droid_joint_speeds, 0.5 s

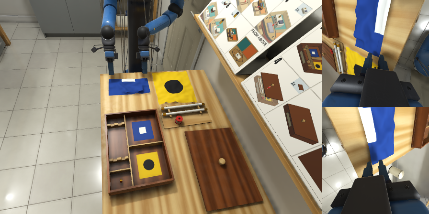R joints 9 -25 110 4 -51 -98, 399 -251 849, 57 -3 -82, 82 -4 57, 21. L joints -52 -4 93 -27 -67 -35, 408 -50 849, 56 -3 -83, -82 4 -56, 21. Torso joints 776. Base. Camera 1244 -258 1619, -56 25 -79, 24 96 13

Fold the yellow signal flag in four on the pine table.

[-0.10, 0.03, 0.03, -0.07, -0.10, 0.13, 0.78, 0.07, -0.01, 0.06, 0.06, -0.04, -0.10, 0.78, 0.000, 0.000, 0.000, 0.000]
